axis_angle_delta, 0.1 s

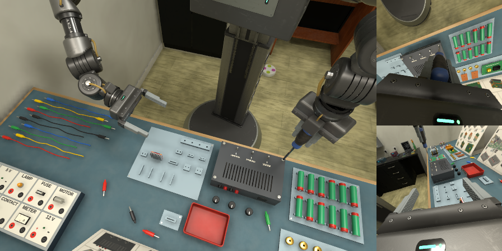R 513 -85 164, -11 96 -26, 99 11 0, 110. L 397 317 220, 0 0 -100, 36 93 0, 29. Base. Camera 777 200 719, -45 -28 -85, -50 86 -2

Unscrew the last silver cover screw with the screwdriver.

right position: 0.0 0.0 0.0
left position: 0.0 0.0 0.5; rotation: -0.13 -0.11 -0.99 2.8; gripper: 0.0
base: 0.0 0.0 0.0
